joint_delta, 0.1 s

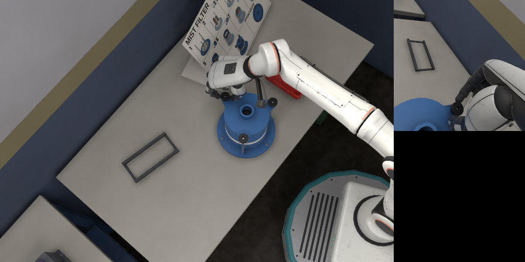R joints 27 11 85 7 63 -58, 652 -204 1052, 0 0 -100, 100 9 0, 15, tips 20 42 177, 22 94 178, 10 63 99, -14 59 88, -31 58 80. Torso joints 390. Camera 474 298 2308, 18 -27 -95, -95 -29 -9

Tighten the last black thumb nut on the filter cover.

R500500500499500501495t484505500i515495500m500500499r500500500l500500500
